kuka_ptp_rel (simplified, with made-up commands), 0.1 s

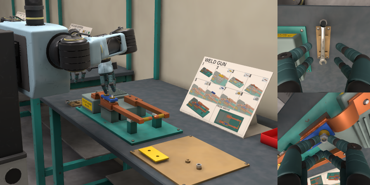R joints 93 -14 -100 65 -92 86 -148, 449 122 137, 12 -12 -99, 68 73 0, 11, tips 19 -13 130, 19 14 131, -19 5 128, -19 -6 128. L joints 107 79 -116 101 -91 79 106, 449 425 130, 3 3 -100, 11 99 3, 49, tips 19 33 131, 19 -32 131, -19 -32 131, -19 33 131. Torso joints 766. Base. Camera -524 -1290 611, 60 75 -27, 78 -63 1

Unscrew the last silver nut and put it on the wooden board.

R: PTP_REL {A1 0.76, A2 1.31, A3 0.48, A4 1.84, A5 0.40, A6 0.61, A7 0.90}
R: GRIP(0.0)
L: GRIP(49.4)
